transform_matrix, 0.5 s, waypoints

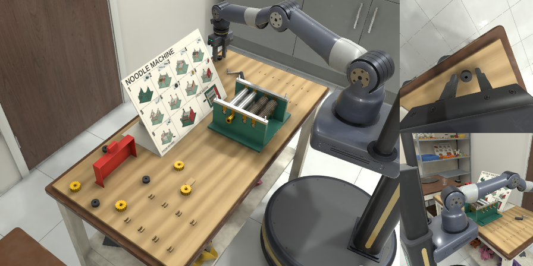R 706 -225 778, 0 0 -100, -36 -93 0, 44. Base. Camera 16 1198 1791, 35 -63 -69, -87 -49 1
matrix: 0.933 -0.359 0.000 0.706 -0.359 -0.933 -0.002 -0.225 0.001 0.002 -1.000 0.778; gripper: 0.044
base: 0.000 0.000 0.000

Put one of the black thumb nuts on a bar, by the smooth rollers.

matrix: 0.937 -0.348 0.003 0.706 -0.348 -0.937 0.002 -0.225 0.002 -0.003 -1.000 0.778; gripper: 0.000
